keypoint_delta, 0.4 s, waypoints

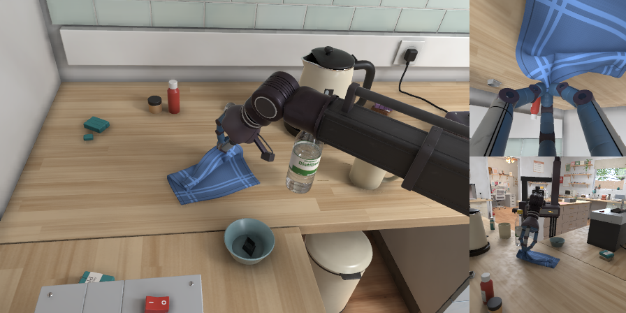R 11 550 692, -36 81 46, -91 -21 -35, 0, tips 0 -10 147, 6 4 147, -4 1 146. Camera 623, 5 66 75, 100 -7 0

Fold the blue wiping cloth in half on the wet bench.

R515505480514515480512512490t500503499i496497498m505498497
